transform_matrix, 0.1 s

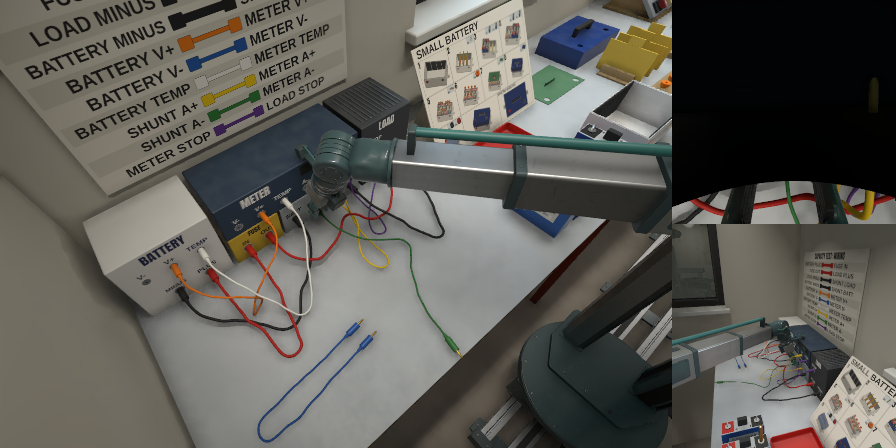R 521 -707 55, 1 -36 -93, -100 -1 -1, 23. Base. Camera 789 -233 700, -33 -51 -80, -79 61 -6
matrix: 0.004 -1.000 0.008 0.521 -0.934 -0.007 -0.356 -0.707 0.356 -0.006 -0.934 0.055; gripper: 0.023
base: 0.000 0.000 0.000

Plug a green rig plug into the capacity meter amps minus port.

matrix: 0.111 -0.993 0.046 0.522 -0.925 -0.120 -0.361 -0.689 0.364 -0.003 -0.932 0.092
base: 0.000 0.000 -0.001
